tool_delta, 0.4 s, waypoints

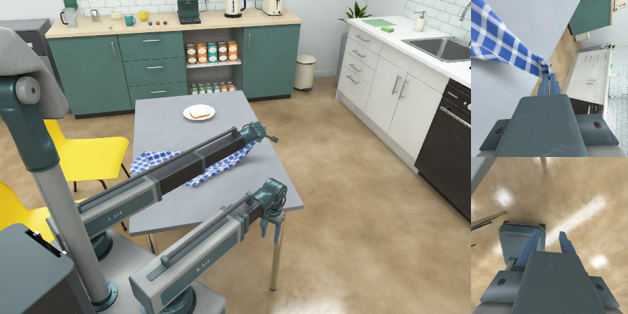R 133 987 826, 0 100 -1, 85 0 -53, 41. L 134 889 1388, 18 59 79, 32 -79 52, 2. Camera 1763, 0 59 80, 100 0 0

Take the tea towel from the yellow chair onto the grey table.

R499500500500501501500 L410460473517493510498
